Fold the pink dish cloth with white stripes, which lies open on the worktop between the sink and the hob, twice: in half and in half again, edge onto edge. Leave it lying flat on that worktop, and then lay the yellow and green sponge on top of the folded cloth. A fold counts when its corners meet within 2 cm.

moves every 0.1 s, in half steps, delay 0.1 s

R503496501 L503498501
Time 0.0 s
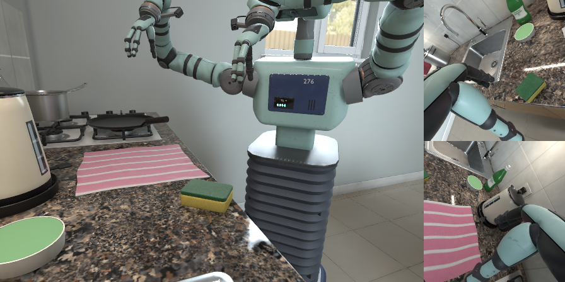C516 R449491445500600500459500409081t513490603i518589604m503590605e453489526 L517504392500600500541500591081t513510603i518411604m503410605e600456395

R503498501
R501502497499498498500
R497508492499496496500 L504496501
R492516488500494494500e496508493
R487526481499492492500e492514490
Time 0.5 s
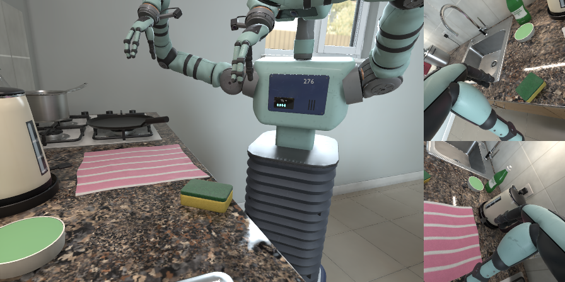C516 R448492444501600500461501408081t513490603i518589604m503590605e453489526 L517504392500600500541500591081t513510603i518411604m503410605e600457395

R484534476499492490500e492514490
R480542471498490488500e492516488
R480550465496486489500e490518482
R478554459494486489500e487526479
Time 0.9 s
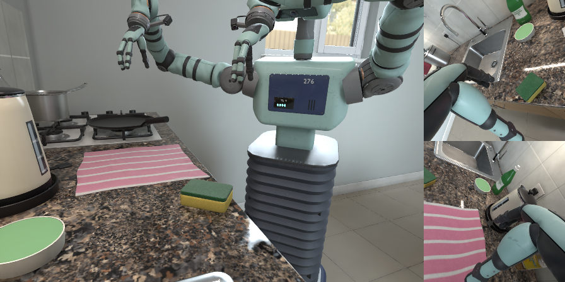C516 R444500438510600500467504406081t513490603i518589604m503590605e451492524 L517504392500600500541500591081t513510603i518411604m503410605e600457395

R477560455495486491500e487522473
R476568453494486494500e488520470
R475572449492486496500e488524470
R477572449493486498500e487524468
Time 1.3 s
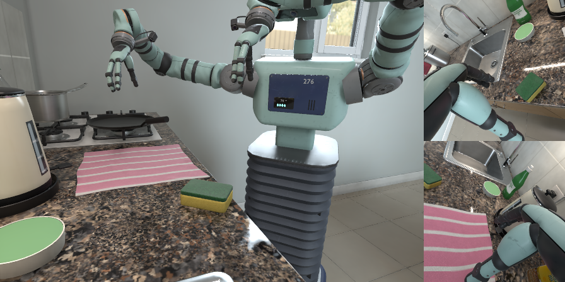C516 R439514428517598499478503403081t513490603i518589604m503590605e449497519 L517504392500600500541500591081t513510603i518411604m503410605e600457394

R479574450492488503500e491516465
R481574456494488506500e491514465
R480572458494488508500e490514463
R481558462496488512500e493498466 L503492501
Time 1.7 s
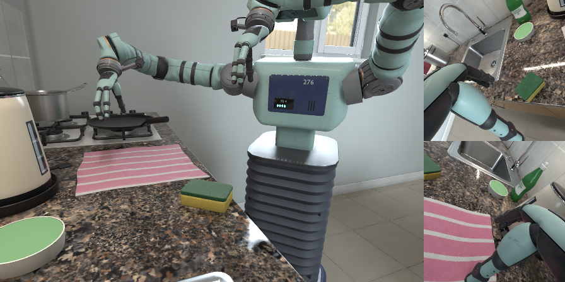C516 R433532417517598497488499401081t513490603i518589604m503590605e446501511 L517505392501600500541500591081t513510603i518411604m503410605e600457394

R482560470498490513500e495500466
R482548477497492516500e495498472
R484540482499494515500e498498473
R485532488500494513500e498504480
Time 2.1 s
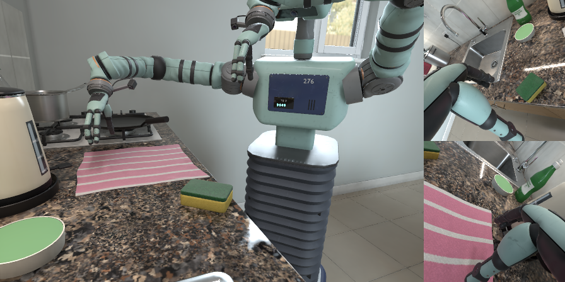C516 R428545410509600496496497400081t513490603i518589604m503590605e446500504 L517504392500600500541500591081t513510603i518411604m503410605e600456395

R489518491499494511500e499500485
R494516496499496509500e498504488
R497502497e501500496
R503500501501500502500e500498494
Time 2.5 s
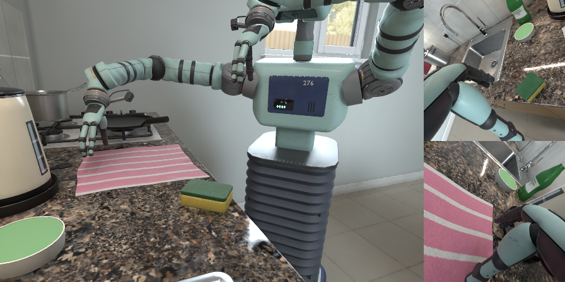C516 R425551407501600496501496400081t513490603i518589604m503590605e445500501 L517504392500600500541500591081t513510603i518411604m503410605e600457395

R503496503e499498492
Re499508498
hold
Rt500501500 L498500501503496503500t500499500i500501500
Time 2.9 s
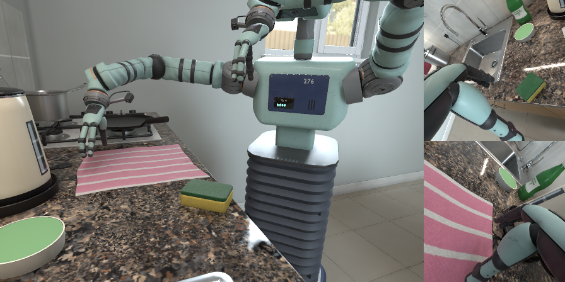C516 R425552408500600497501497400081t513490603i518589604m503590605e445499501 L517504392500600500541500591081t513510603i518411604m503410605e600457395

R502494499t500505501i500497501m500498500 L485506505511482515500t500494501i500504501m500502500
R503498501t500503501m500497500 L472516511523466526500t500497501i500502501m500503500
R503500503t500505501m500499500 L459524516534450533500i500502501m500504500
R503500501t500502500m500499500 L451530518540440537500t500498500i500503500m500503500
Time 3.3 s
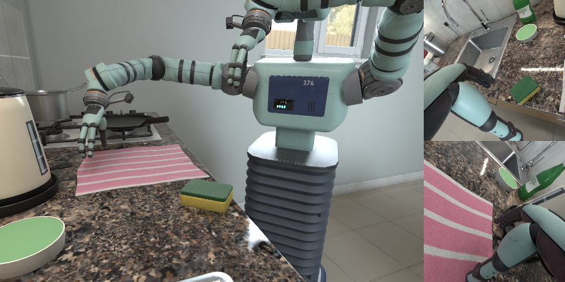C516 R424552407500600497501497400081t513493604i518587605m503588605e445500501 L513506393489599509529495596081t513507604i518414605m503412605e598460393

R503500501t500502500i500497500 L451530516542436539500t500496501i500503501m500501500
R504500501t500504501i500497501m500498500 L454530515544434536500t500499500i500499500m500501500
R504500501t500502500i500498500m500497500 L456530514545432534500t500497500i500503500m500505500
R504500501t500504500i500496500m500495500 L460530513545430529500t500496500i500503500m500502500
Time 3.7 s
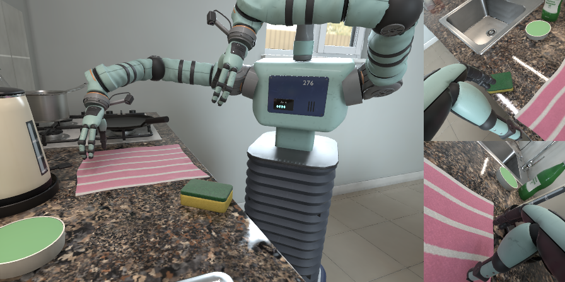C516 R424553407500600497501497400077t513496605i518584606m503587605e445500501 L500513397455585525487466593077t513504605i518415606m503414605e590471390

R503500501i500498500m500495500 L463530514547428527500t500501500i500499500e465566497
R503500501t500504500i500497499m500495500 L465532514548426524500t500497500i500501499m500504500e466570499
R503500501i500498498m500495500 L468534513547426522500t500497500i500503500m500505500
R504502501t500504500i500497498m500495500 L471536514548426518500t500494500i500508500m500505500
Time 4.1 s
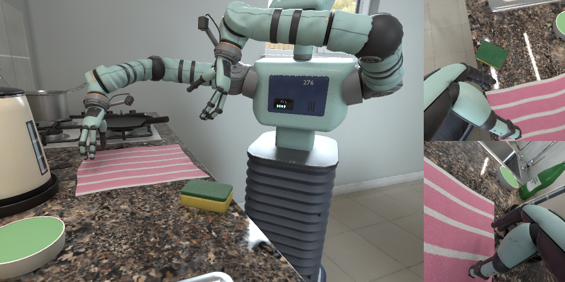C516 R424553407500600497501497400068t513500605i517579607m503582605e445500501 L491519400429567520457435563074t513503605i518416606m503417605e583485390

R504498501i500501499m500495500 L473536515549424515500t500497500i500504500m500505500
R503500503t500504500i500497500m500495500 L478538518550424511500t500497500i500506500m500505500
R503500503t500501500i500499500m500499500 L481538519551424508500t500497500i500503500m500505500
R503500501t500505500i500495500m500499500 L482540523552424506500t500494500i500503500m500505500
